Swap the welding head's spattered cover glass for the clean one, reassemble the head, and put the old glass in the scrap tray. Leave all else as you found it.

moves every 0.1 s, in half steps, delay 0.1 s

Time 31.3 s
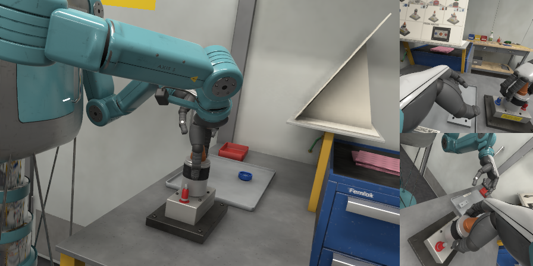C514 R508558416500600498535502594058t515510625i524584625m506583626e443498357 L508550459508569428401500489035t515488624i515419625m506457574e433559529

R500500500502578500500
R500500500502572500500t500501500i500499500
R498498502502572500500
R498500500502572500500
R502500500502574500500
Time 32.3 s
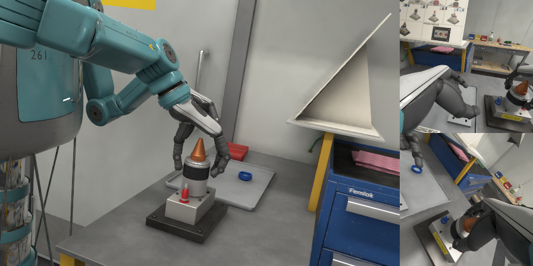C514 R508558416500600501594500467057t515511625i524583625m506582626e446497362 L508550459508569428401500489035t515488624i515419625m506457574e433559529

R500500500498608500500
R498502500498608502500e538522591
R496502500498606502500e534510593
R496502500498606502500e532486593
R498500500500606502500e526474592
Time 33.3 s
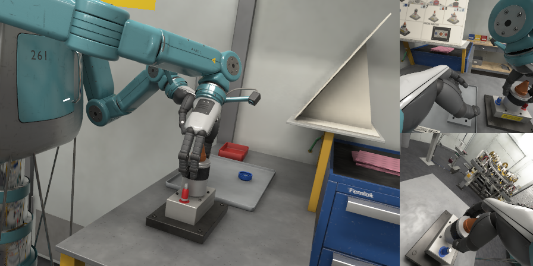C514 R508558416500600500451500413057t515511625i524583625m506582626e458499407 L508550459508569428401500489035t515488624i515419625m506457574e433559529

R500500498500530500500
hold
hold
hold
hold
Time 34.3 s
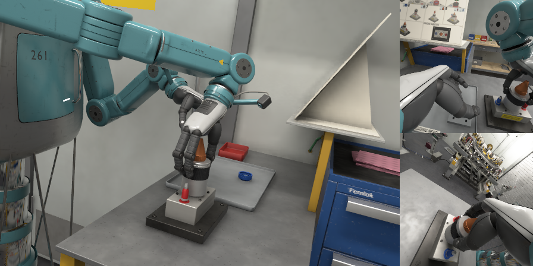C514 R508558416500600500438500421049t515514625i524577625m506577626e457499413 L508550459508569428401500489035t515488624i515419625m506457574e433559529

R500500500500492500500t500500499i500499500m500499500
R500500500500488500500t501513498i499495499m500495498
R502500500500480500500t502525496i499490498m500490497
R502500500500462500500t502532493i499484497m500485495e503492449
R502500500500442500500
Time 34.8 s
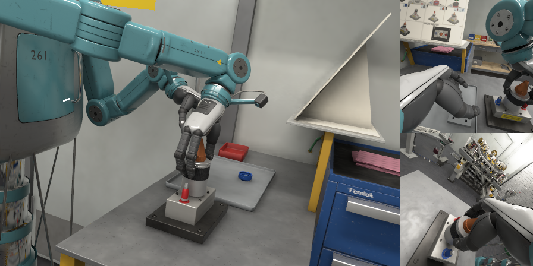C514 R508558416500600500449500414045t516516624i524576625m506575625e458499405 L508550459508569428401500489035t515488624i515419625m506457574e433559529

R502500498500420500500t502532492i498482496m500483495
R502500498500404500500
R502500498500398500500i498483496e491472414
R502500500500396502500
R502500500500396502500
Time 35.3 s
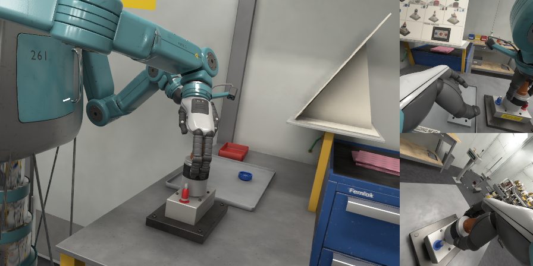C514 R508558416500600500526499403044t515515624i524574625m507574625e456493384 L508550459508569428401500489035t515488624i515419625m506457574e433559529

R502500500500396500500e473470416
R500500500500396500500
R500500500500396500500
R500500500500394502500e458480424
R500500500500396502500
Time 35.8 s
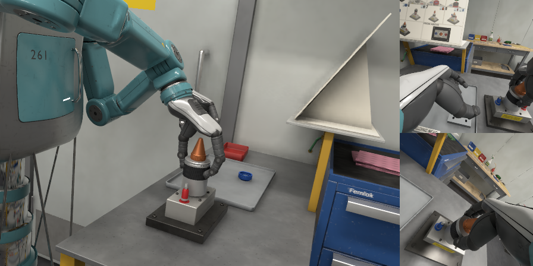C514 R509558416500600499597500475044t515516624i525574625m507574625e448487363 L508550459508569428401500489035t515488624i515419625m506457574e433559529

R500500500502400500500e462480446
R498502500502404500500
R498502500502416500500e489466487
R498500500500432502500
R500500500500442502500
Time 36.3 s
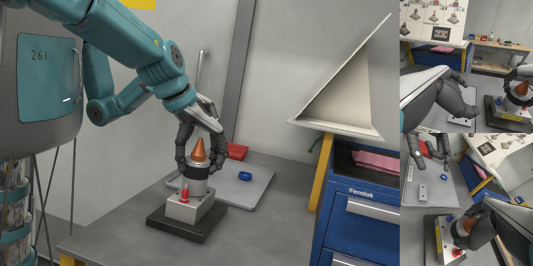C514 R508558416500600500588500548044t515516624i525575625m507575626e442480355 L508550459508569428401500489035t515488624i515419625m506457574e433559529

R500500498500444500500
R500500498500442500500e495562490
R500500500500438500500e496586496
R500500500502432500500e503586512
R500500498500420500500
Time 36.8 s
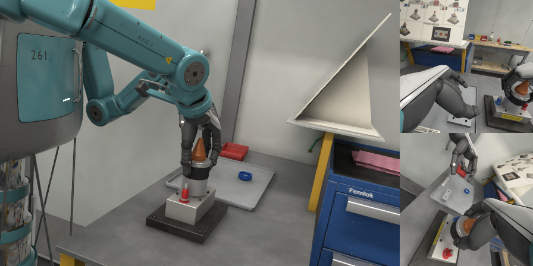C514 R508558416500600500545500590044t515516624i525575625m507574626e442495355 L508550459508569428401500489035t515488624i515419625m506457574e433559529

R500500498500406500500t504532491
R500502498500398500500
R500502498500398500500
R498500498498412500500
R500500498498432500500
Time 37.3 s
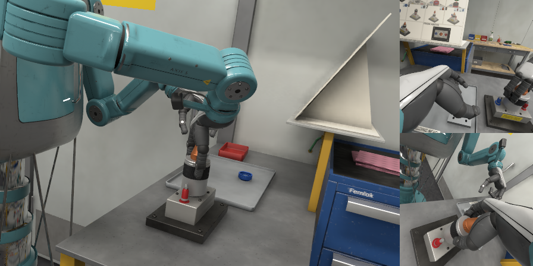C514 R508558416500600501468499595044t517516624i525575625m507574626e454500379 L508550459508569428401500489035t515488624i515419625m506457574e433559529

R498500498498452500500t501532492i497483496
R498500498498476498500
hold
R500500498498500500500
hold
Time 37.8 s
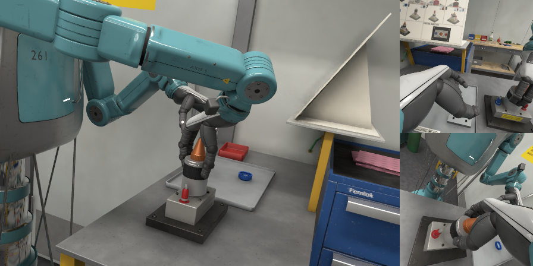C514 R508558416500600501442500582044t517516624i524575625m506574626e457499392 L508550459508569428401500489035t515488624i515419625m506457574e433559529

hold
R500500498500502500500t500526494i499486497m500487496
R500500498500504500500t500510499i499495499m500495499
R500500498500510500500t500499500i500501500m500501500
R500500498500516500500m500501500
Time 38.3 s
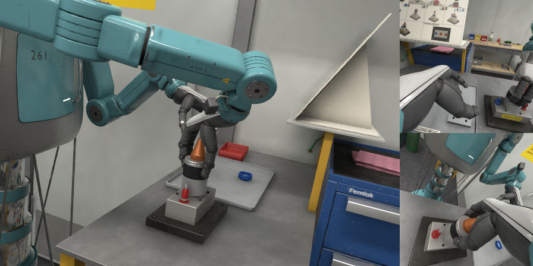C514 R508558416500600500444500583045t516515624i524576625m506575626e457499389 L508550459508569428401500489035t515488624i515419625m506457574e433559529

R502502498500536500500t501499500i500502500m500501500
R502502500500558500500t501498500i500502500m500501500e468506403
R500500498500582500500t501496500i500505500m500505500
R500498498500598500500t499496500i500506500m500507499
R500498500502604498500t499498500i500504500m500505499e441488400
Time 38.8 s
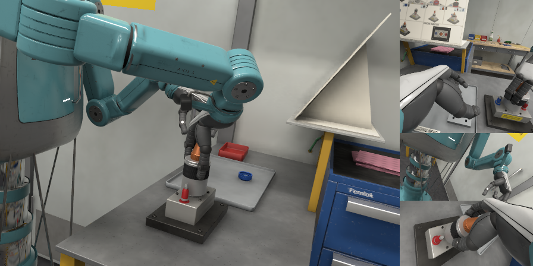C514 R508558416499600498491502600054t517511624i524580625m507580626e448501365 L508550459508569428401500489035t515488624i515419625m506457574e433559529

R500498502502602498500t499500500i500501500m500501500e452466423
R500498502502590498500t499501500m500499500
R500498500504576498500e483454470
R500500500504570500500e490464483
R498500500502570500500t500501500e493488491
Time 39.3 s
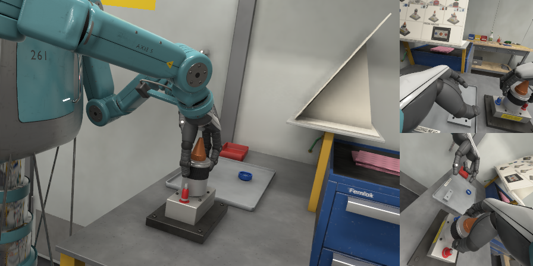C514 R508558416500600499571501570057t515511624i524583625m507582625e440491353 L508550459508569428401500489035t515488624i515419625m506457574e433559529

R500500502500574500500
R502498500500578500500
R502498500502590498500
R502500500500600498500
R502498500500606498500
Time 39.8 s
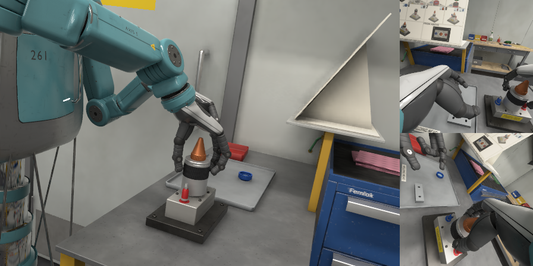C514 R508558416500600500600500502056t515511624i524583625m507582625e443494356 L508550459508569428401500489035t515488624i515419625m506457574e433559529

R502500500500608500500e546518572
R500500500500608500500
R500500500498608500500
R498502500498608500500e536520591
R498502500498606502500e534506593
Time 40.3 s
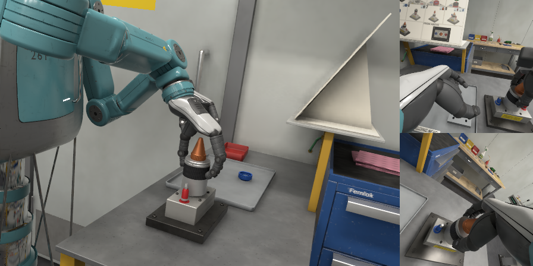C514 R509558416501600501557500418056t515511624i524583625m507582625e453500376 L508550459508569428401500489035t515488624i515419625m506457574e433559529

R498502500498606502500e530482595
R498500500498606502500e524482594
R500496502500604500500
R498500502500600500500
R498500500498582500500e499502585
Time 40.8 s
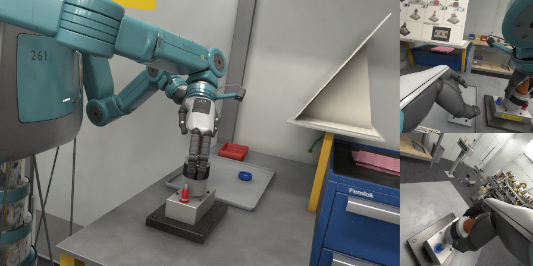C514 R508558416500600501474501403056t515511624i524583625m507582625e458499401 L508550459508569428401500489035t515488624i515419625m506457574e433559529

R498500500498560500500
R500500500500544498500
R500502498500526500500
hold
hold
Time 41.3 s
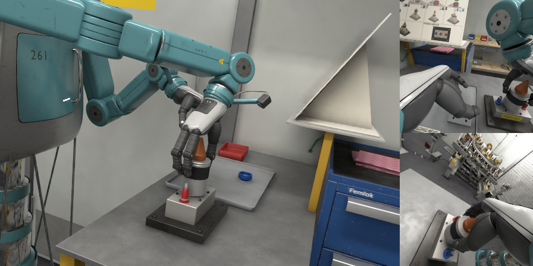C514 R508558416500600500435500424056t515511624i524583625m507582625e457499416 L508550459508569428401500489035t515488624i515419625m506457574e433559529

hold
R500500500500496498500t500503500i500497500m500497500
R500500500500494498500t500505500i500495500m500495500
R500500498500494500500i500495500m500495500
R500500500500494500500t500499500i500495500m500495500
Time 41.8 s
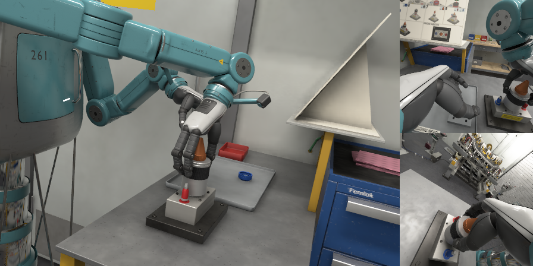C514 R508558416501600500438500422051t515513625i524579625m506579625e457499412 L508550459508569428401500489035t515488624i515419625m506457574e433559529

R500500500500494500500t500499500i500495500m500495500
R500500500500494500500i500495500m500499500
R500500500500490500500t500513498i499494499m500495498
R502500500500480500500t501528495i498488498m500489497
R502500500500462500500t503537490i498483496m499483495e503492455
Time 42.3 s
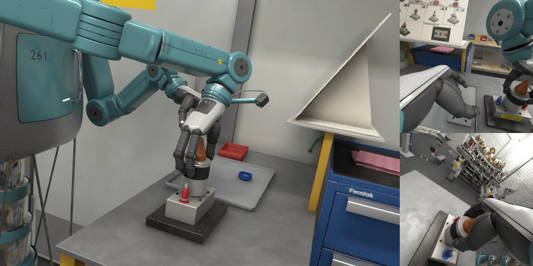C514 R508558416500600500446500416045t516515624i524575625m506575625e458499407 L508550459508569428401500489035t515488624i515419625m506457574e433559529

R502498500500442500500i498482495
R502498498500416502500t503536490i498479495m500481494
R502498498500398502500t502536489
R502498500500390500500i498480495e488468407
R502496500500388500500
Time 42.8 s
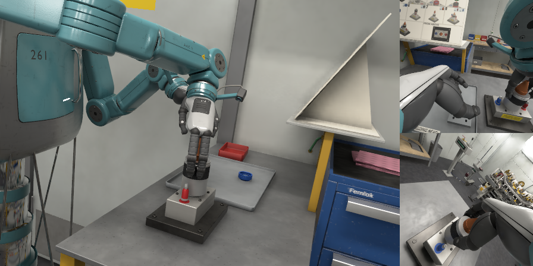C514 R508558416500600500520500402043t515516624i525574625m506574625e457494387 L508550459508569428401500489035t515488624i515419625m506457574e433559529

R500496500500388500500
R500496500500388500500e468468409
R500496500500388500500
R500496500500388502500e457474418
R500494500500388502500
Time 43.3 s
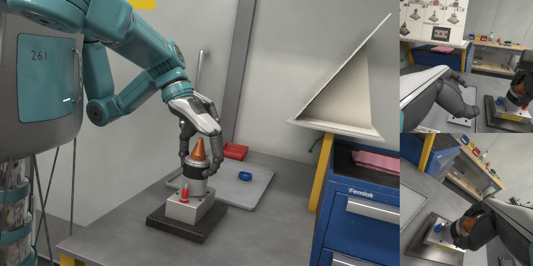C514 R508558416500600500590500457043t516516624i525574625m507574625e449487364 L508550459508569428401500489035t515488624i515419625m506457574e433559529

R500494500500390500500e457478438
R498496500502404500500
R498496500502420500500e484464482
R498494500502428502500
R500494500500432502500
